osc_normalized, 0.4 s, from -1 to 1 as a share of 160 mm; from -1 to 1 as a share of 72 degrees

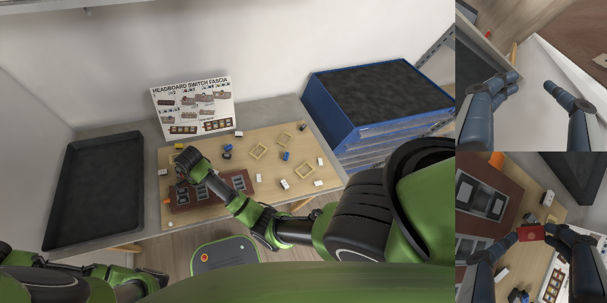R 466 96 118, 46 38 -80, 69 42 59, 41, tips 0 -29 146, 12 29 147, -12 29 147. L 159 569 248, 2 24 -97, -75 64 14, 40, tips 0 29 146, 12 -28 147, -12 -28 147. Base. Head -14 59. Camera 98 -15 879, 50 -12 -86, -24 -97 0

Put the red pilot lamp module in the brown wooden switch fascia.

[-0.102, 0.039, 0.002, 0.153, 0.206, -0.362, 0.40, 0.000, 0.000, 0.000, 0.000, 0.000, 0.000, 0.000, 0.000, 0.000, 0.000, 0.000, 0.000, 0.000, 0.000, 0.000, 0.37, 0.000, 0.000, 0.000, 0.000, 0.000, 0.000, 0.000, 0.000, 0.000, 0.000, 0.000, 0.000, 0.000, 0.000]
